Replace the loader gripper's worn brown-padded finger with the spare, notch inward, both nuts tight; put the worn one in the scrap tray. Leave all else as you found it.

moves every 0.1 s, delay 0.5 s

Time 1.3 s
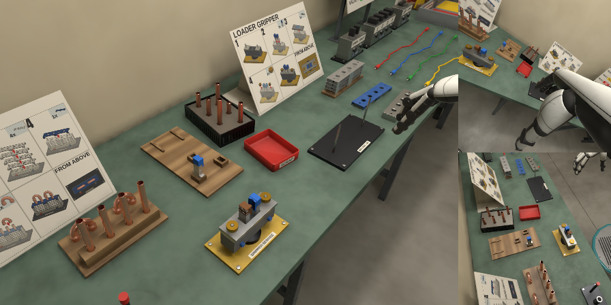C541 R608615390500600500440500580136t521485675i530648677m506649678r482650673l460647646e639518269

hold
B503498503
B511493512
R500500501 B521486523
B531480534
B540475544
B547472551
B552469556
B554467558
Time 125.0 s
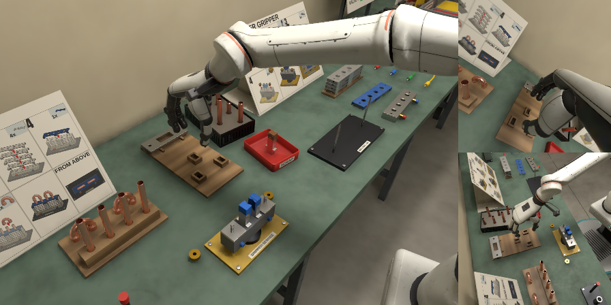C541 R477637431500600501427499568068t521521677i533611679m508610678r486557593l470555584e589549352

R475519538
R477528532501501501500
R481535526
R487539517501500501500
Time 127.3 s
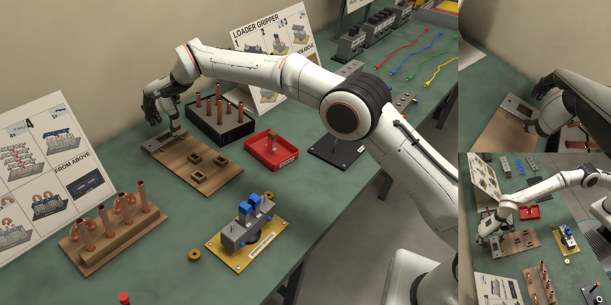C541 R452663469500600500427500569066t521523677i533610678m509610678r486557594l469556585e558588383

R502511500
hold
R501501499
hold
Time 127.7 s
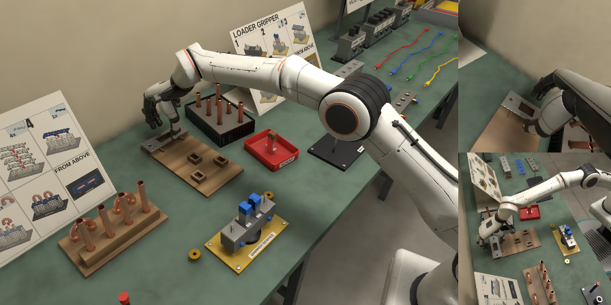C541 R452667469500600500427500569066t521523677i533610678m509610678r486557594l469556585e558588383

Rt500506500i500496500m500495500
hold
Rt500506500i500496500
Rt500505499i500496500m500496500
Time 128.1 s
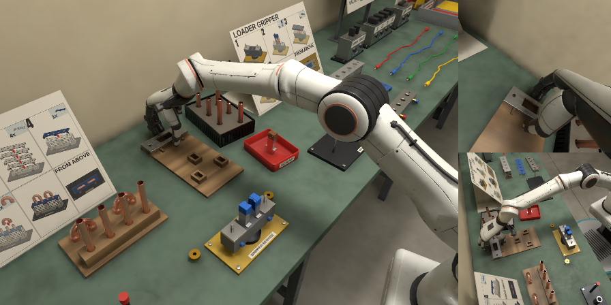C541 R453672469500600500427500569066t521523677i533610678m509610678r486557594l469556585e558589384

Rt500505499i500496500m500496500
Rt500504500i500496500m500496500
Rt500503500i500496500m500501500
Rt500498500i500496500m500501500
Rt501509498m500495498r500500498l501500499
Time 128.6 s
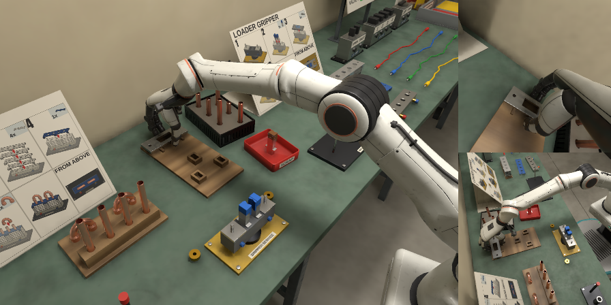C541 R453672469500600500427500569057t521528677i533606678m509605678r486557594l469556585e558589384

Rt502521495i499491498m500489497r500500496l501500496
Rt503531492i498487497m500485496r500500496
Rt502529493i498486497r500500496l501501496
Rt502529493i498485497m499485496r500500496l501501496
R501496500r500500496
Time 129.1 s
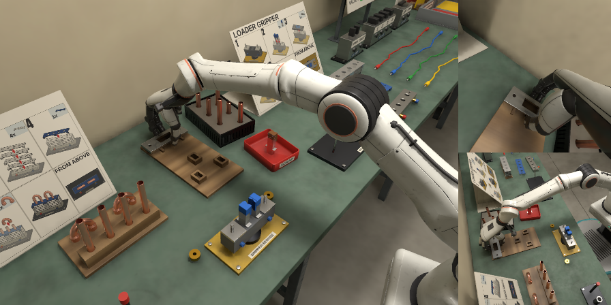C541 R453672469500600500427500569050t521531676i534602678m509603678r486557594l469556585e558589384

R501492500r499501496l500501497
R501483499r499501496l500501497
R502472499
R503461497r500501496l500501497
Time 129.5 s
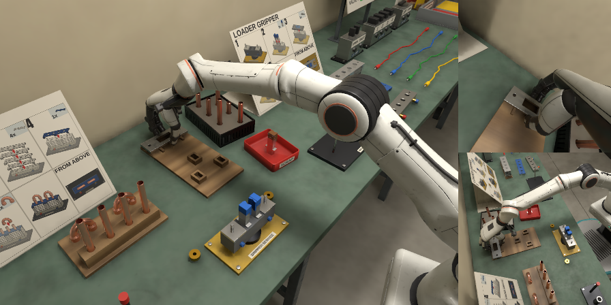C541 R453673469500600500427500569046t522534676i533601678m509601677r486557590l470556581e558589384

R505454493
R508452486
R513453479t501529492r500502499l500501499
R519460472
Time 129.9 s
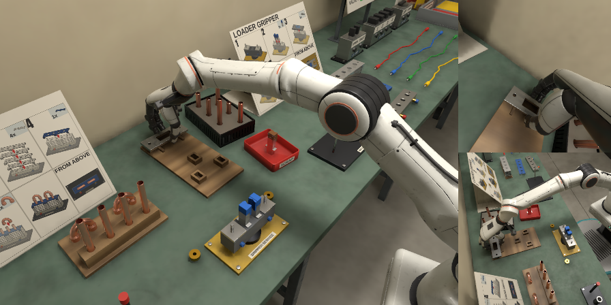C541 R453670469500600500427500569046t522534676i533601678m508601677r486558584l470558576e558588383

R524469466
R528480462r499502499
R531488460
R532494461
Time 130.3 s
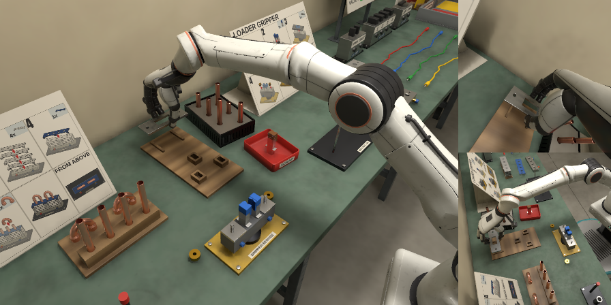C541 R454654467500600501427499569046t522534676i533601678m508601677r486558581l469559573e562580380

R533498461
R534500459
R536500456
R536500456
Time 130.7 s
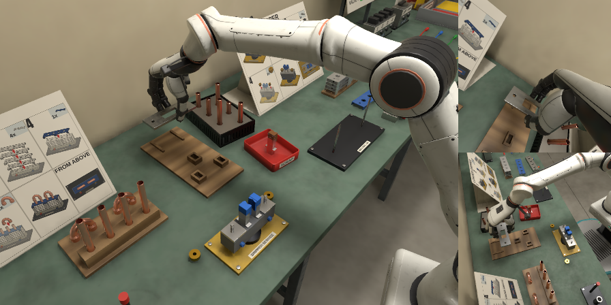C541 R462639454499600501427499569046t521534676i533601678m508601678r486560580l469560573e573563368

R535500459
R532500460
R528499460
R528500459
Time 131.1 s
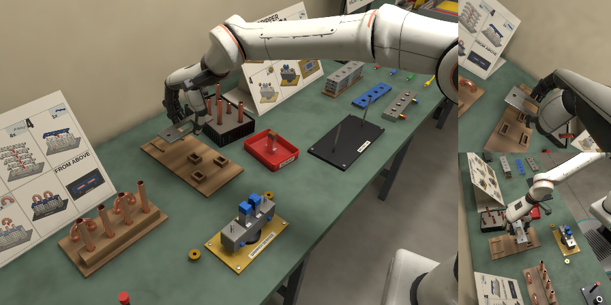C541 R475637437499600501427498569046t521534676i533601678m508601678r485561579l469560573e587551355

R531501459
R533502459
R533503459
R532506460
